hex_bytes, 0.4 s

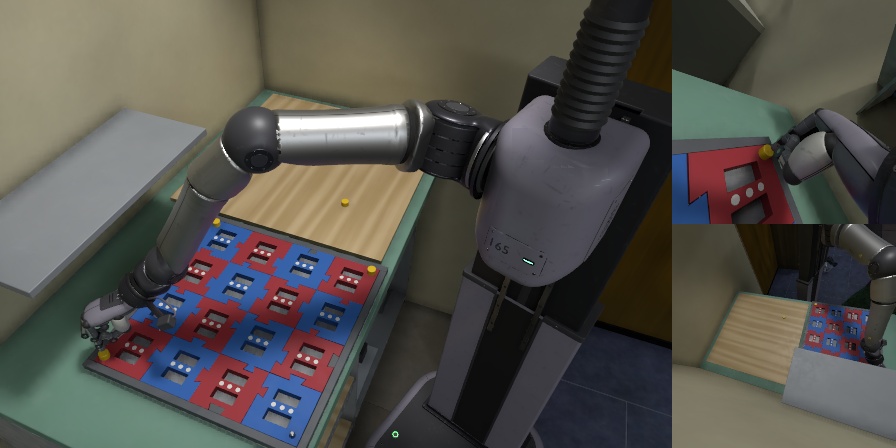R -407 786 519, -25 96 -16, -92 -28 -28, 0, tips 18 37 67, 15 41 105, 5 37 63, -8 34 55. Base. Camera 1655, 0 69 73, 100 0 0

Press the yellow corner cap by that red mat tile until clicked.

7FE7EB862800800800FFF800800800800800800800800800800800800800800800
